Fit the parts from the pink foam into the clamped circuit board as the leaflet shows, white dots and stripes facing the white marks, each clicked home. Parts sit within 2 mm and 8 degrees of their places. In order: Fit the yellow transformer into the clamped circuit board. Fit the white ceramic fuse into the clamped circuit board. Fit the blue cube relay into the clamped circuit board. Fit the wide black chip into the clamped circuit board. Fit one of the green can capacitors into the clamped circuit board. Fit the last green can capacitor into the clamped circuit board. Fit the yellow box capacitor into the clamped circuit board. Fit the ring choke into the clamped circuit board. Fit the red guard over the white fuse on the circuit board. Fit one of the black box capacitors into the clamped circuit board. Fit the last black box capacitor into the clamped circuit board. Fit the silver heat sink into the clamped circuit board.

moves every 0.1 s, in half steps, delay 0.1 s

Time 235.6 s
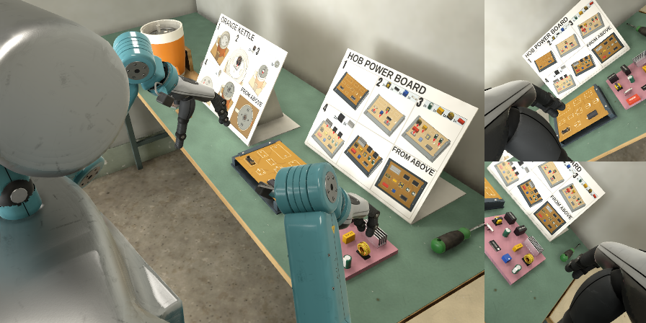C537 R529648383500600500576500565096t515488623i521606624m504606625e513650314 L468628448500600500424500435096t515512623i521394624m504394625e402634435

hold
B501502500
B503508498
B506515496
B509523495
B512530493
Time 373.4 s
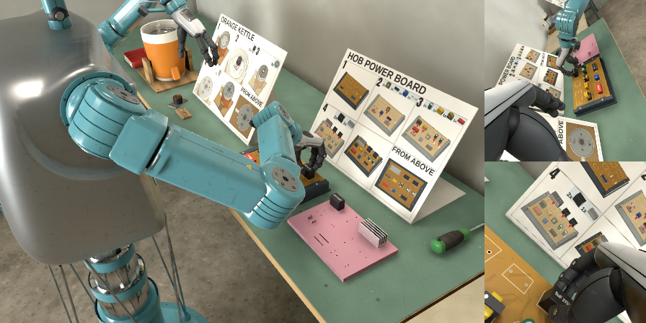C537 R526687488503600500587497549014t514532624i523561625m506561625e501635402 L454636557500600500419500559096t515512623i521394624m504394625e379628570

R500508500
R500502500
R500500500e504494498
R500498500e506494498
R500496500
hold
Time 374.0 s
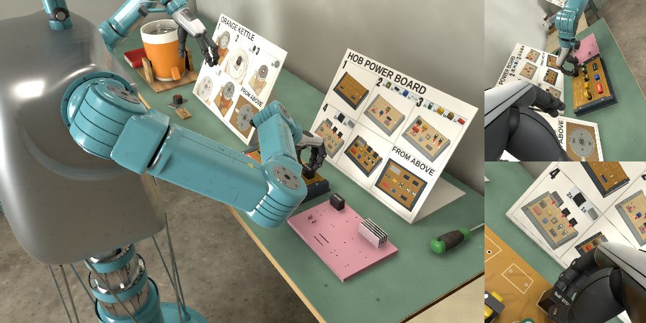C537 R526687488502600500587498549014t514532624i523562625m507561625e501634402 L454636557500600500419500559096t515512623i521394624m504394625e379628570

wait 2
Rt501511497i499495499m500494498
Rt499500500i500499500m500499500
Rt500499500i500501500m500501500
Rt500499500i500501500m500502500
Rt500499499i500502499m500502499
Rt500498500i500503500m500503500
Rt500497500i500503500m500503500
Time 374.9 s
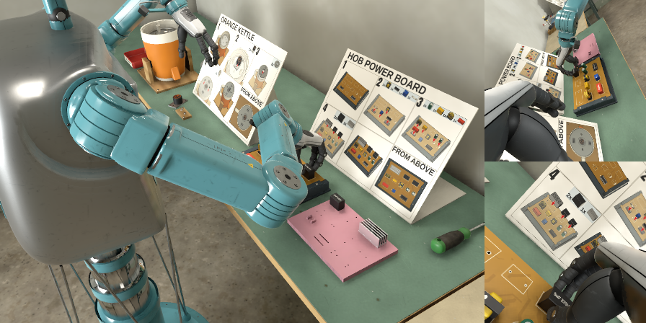C537 R526687488502600500587498549019t514529624i523564625m507564625e502634402 L454636557500600500419500559096t515512623i521394624m504394625e379628570

hold
hold
Rt501499500m500501500
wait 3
R500488500t500498500i500502500m500502500
R502476496
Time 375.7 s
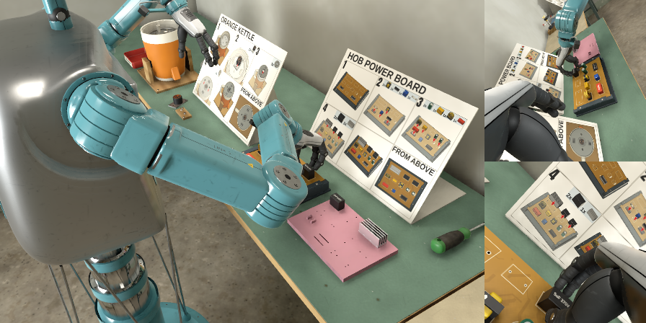C537 R526687488502600500587498549025t515527624i523567625m507567626e502634402 L454636557500600500419500559096t515512623i521394624m504394625e379628570

R513470481
R524472460
R536482438500502502500
R545496423
R549514419498502504500e501478428
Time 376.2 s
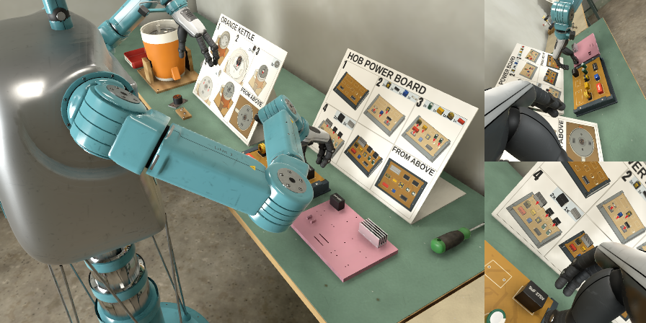C537 R531680480502600500587498549029t515525624i523569625m507569626e504631394 L454636557500600500419500559096t515512623i521394624m504394625e379628570

R547524421e498480436
R538522437e495486450
R523518458
R513508481
R504504494
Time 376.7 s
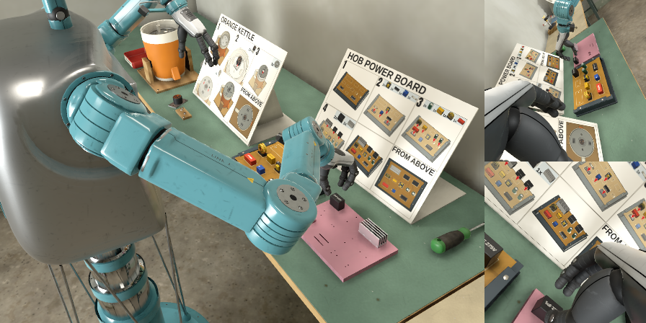C537 R541685462500600500588500548029t515525624i523569625m507569626e503627379 L454636557500600500419500559096t515512623i521394624m504394625e379628570

hold
R500500500
hold
R500504500
R500510500
R500516500
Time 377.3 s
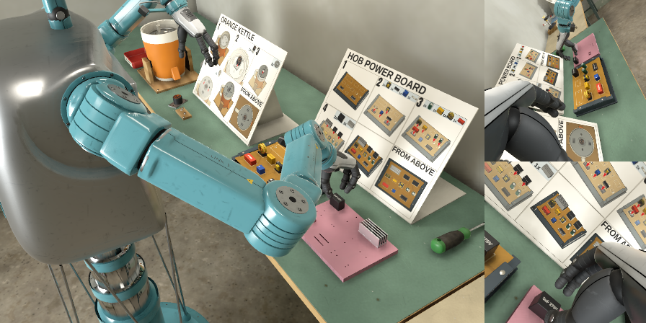C537 R542686461500600500588500548029t515525624i523569625m507569626e503627379 L454636557500600500419500559096t515512623i521394624m504394625e379628570

R500518502
R498520502502500502500
R498520500
R500518498
R500512500
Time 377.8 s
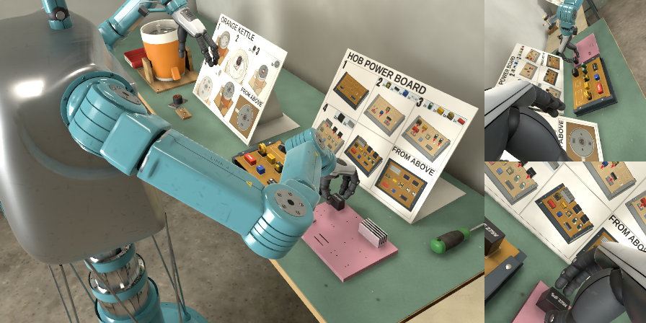C537 R541691462499600500588500548029t515525624i523569625m507569626e502629379 L454636557500600500419500559096t515512623i521394624m504394625e379628570

R500508500
hold
hold
Rt500503500i500498500m500497500
Rt500505500i500496500m500494500
Ri500496500
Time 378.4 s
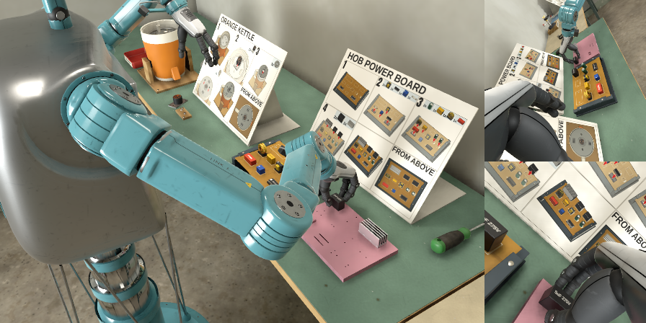C537 R541692462499600500588500548027t515526624i523568625m507568626e501630380 L454636557500600500419500559096t515512623i521394624m504394625e379628570

Rt500504500i500496500m500494500
Rt500504500i500496500m500494500
Rt500504500i500496500m500499499
R500500500t500499500i500495500
Rt501505498i500498499m499495498
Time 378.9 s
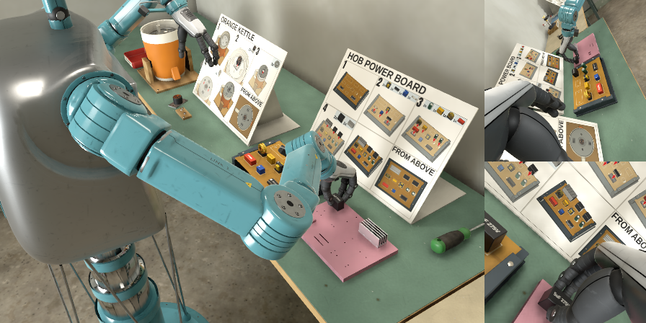C537 R541692462500600500588500548017t515530625i524562626m507563626e501630380 L454636557500600500419500559096t515512623i521394624m504394625e379628570

Rt502514496i499495498m499490497
Rt502523492i498491497m499488496
Rt502524491i498490496m499488495
Rt502523492
R498494502t502522492i499489496m499487495
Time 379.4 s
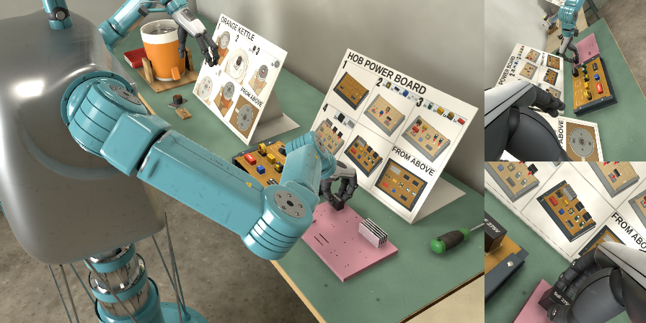C537 R541692462500600500588500548014t515532624i523562625m506561625e501630380 L454636557500600500419500559096t515512623i521394624m504394625e379628570

R498486504
R491462515i499490497
R478434535
R467426556
R457442575e518494561
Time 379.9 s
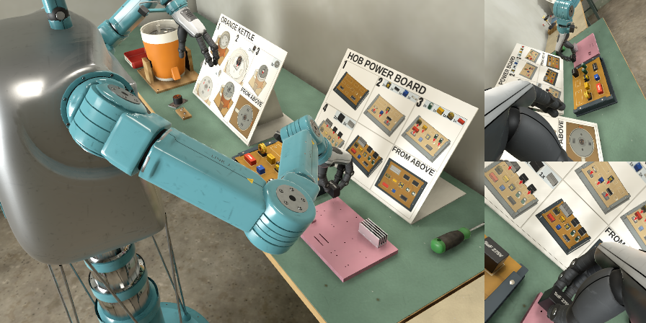C537 R538682467500600501588500548014t515532624i524562625m506561626e503628381 L454636557500600500419500559096t515512623i521394624m504394625e379628570

R449464585e511502577
R448486590e501512586
R448496590e493516587
R449502587e487514587
R457506575502500498500e485510573
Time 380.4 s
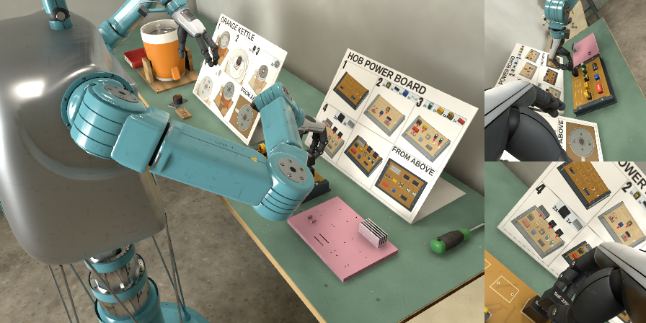C537 R525676489499600500588500548014t515532624i524562625m506561626e504630401 L454636557500600500419500559096t515512623i521394624m504394625e379628570

R465514556
R480524533
R491532515
R498532504
R500526500
